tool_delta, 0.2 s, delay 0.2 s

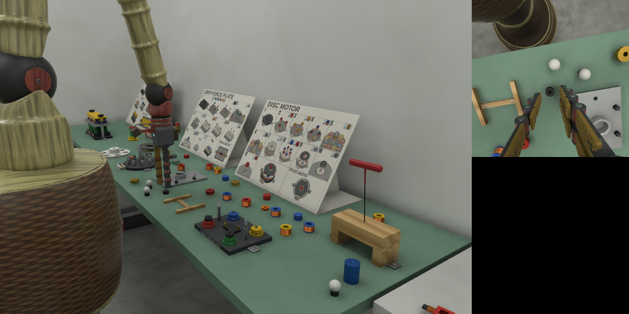R -231 402 1137, 0 100 1, -42 0 91, 34. Base. Camera 449, 0 28 96, 100 1 0

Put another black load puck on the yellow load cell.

R501500508 B500500500
